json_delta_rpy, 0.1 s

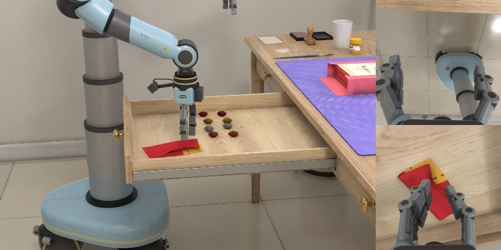R 240 -545 711, -1 0 -100, -32 -95 0, 26. L 501 241 896, 0 0 -100, 0 -100 0, 104. Camera 91 -2151 1355, 9 93 -36, 99 -10 -2

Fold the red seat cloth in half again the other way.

{"right": {"position": {"x": 2.1, "y": 3.6, "z": -0.4}, "rotation": {"roll": 0.1, "pitch": 0.0, "yaw": -4.3}, "grip": 0.27}}
